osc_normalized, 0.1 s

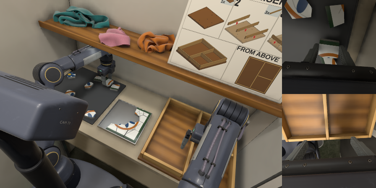R 279 -362 173, 0 0 -100, 0 -100 0, 110. L 571 209 43, 0 0 -100, 100 -5 0, 52. Base. Camera -87 -225 717, 68 21 -70, 41 -91 12

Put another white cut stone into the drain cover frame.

[0.000, 0.000, 0.000, 0.000, 0.000, 0.000, -1.00, -0.030, -0.062, 0.001, 0.001, -0.001, -0.108, 0.12, 0.000, 0.000, 0.000]
